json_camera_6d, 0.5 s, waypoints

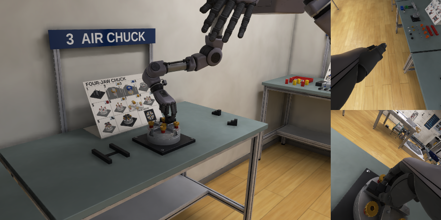R 17 35 1368, 4 95 30, 68 20 -71, 16, tips 14 32 124, 22 63 125, 5 63 125, -12 43 56, -28 40 51. L 141 -207 690, -16 68 71, 48 -57 66, 29, tips 55 -104 74, 30 -143 97, 5 -154 102, -20 -144 98, -44 -120 88. Base. Camera 1410, 1 -95 -30
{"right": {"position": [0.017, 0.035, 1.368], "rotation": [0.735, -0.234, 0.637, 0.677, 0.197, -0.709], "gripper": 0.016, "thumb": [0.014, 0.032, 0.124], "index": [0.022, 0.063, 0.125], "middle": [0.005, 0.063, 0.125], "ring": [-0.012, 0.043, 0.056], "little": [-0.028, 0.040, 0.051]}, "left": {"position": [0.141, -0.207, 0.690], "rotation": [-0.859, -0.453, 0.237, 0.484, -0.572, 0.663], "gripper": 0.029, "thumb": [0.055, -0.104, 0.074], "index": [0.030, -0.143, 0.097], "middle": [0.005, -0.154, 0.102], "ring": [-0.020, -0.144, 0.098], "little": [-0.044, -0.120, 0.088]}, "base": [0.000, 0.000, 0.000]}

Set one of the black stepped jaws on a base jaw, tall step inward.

{"right": {"position": [0.018, 0.039, 1.369], "rotation": [0.735, -0.234, 0.636, 0.677, 0.197, -0.709], "gripper": 0.016, "thumb": [0.014, 0.031, 0.124], "index": [0.022, 0.064, 0.125], "middle": [0.005, 0.064, 0.125], "ring": [-0.012, 0.043, 0.056], "little": [-0.028, 0.040, 0.051]}, "left": {"position": [0.141, -0.207, 0.691], "rotation": [-0.861, -0.455, 0.230, 0.481, -0.577, 0.660], "gripper": 0.028, "thumb": [0.055, -0.104, 0.074], "index": [0.031, -0.143, 0.097], "middle": [0.005, -0.153, 0.102], "ring": [-0.020, -0.144, 0.098], "little": [-0.044, -0.122, 0.085]}, "base": [0.000, 0.000, 0.000]}
